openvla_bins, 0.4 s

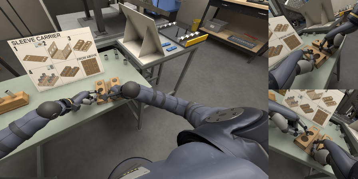R -113 63 623, -20 67 71, -47 -70 54, 0, tips 33 78 95, 29 110 121, 6 41 64, -10 37 59, -22 37 54. L -220 78 602, 39 47 79, -9 88 -47, 0, tips 33 -78 94, 28 -111 121, 5 -40 64, -10 -38 59, -22 -37 55. Base. Camera 533, 0 -64 -77

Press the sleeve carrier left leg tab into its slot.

118 131 127 128 128 128 0 128 128 128 128 128 128 128 128 128 128 128 128 128 128 128 128 128 128 128 128 128 0 128 128 128 128 128 128 128 128 128 128 128 128 128 128 128 128 128 128
